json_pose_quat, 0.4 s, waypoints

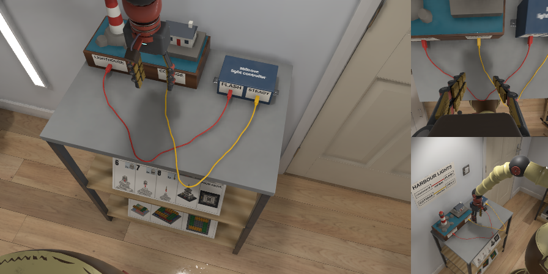R 601 276 151, 1 0 -100, 34 -94 0, 70. Base. Camera 196 -127 789, 45 26 -85, 55 -83 3
{"arm": {"position": [0.601, 0.276, 0.151], "rotation": [0.001, -0.985, -0.174, -0.006], "gripper": 0.070}, "base": [0.000, 0.000, 0.000]}

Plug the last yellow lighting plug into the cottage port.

{"arm": {"position": [0.595, 0.272, 0.157], "rotation": [-0.001, -0.985, -0.174, 0.000]}}
